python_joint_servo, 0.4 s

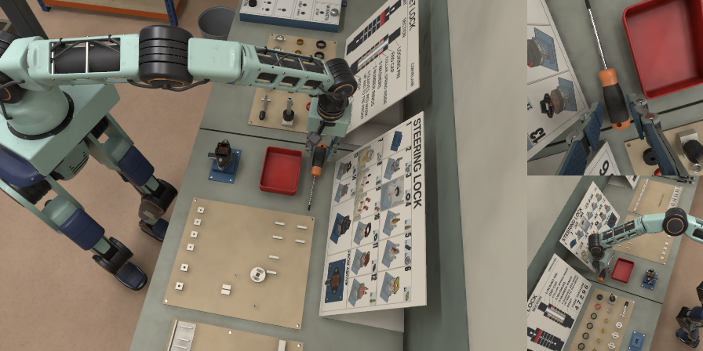R joints -17 71 32 52 -34 64 -62, 604 337 853, -1 0 -100, -96 -29 1, 40. Torso joints 398. Base. Camera 762 -244 1768, -24 42 -87, 87 50 0
arm.servo_j([-0.296, 1.247, 0.564, 0.908, -0.593, 1.124, -1.087])
arm.gripper.move(0.040)
torso.move(0.398)
base.move(0.000, 0.000, 0.000)

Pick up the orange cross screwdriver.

arm.servo_j([-0.303, 1.291, 0.551, 0.894, -0.600, 1.090, -1.088])
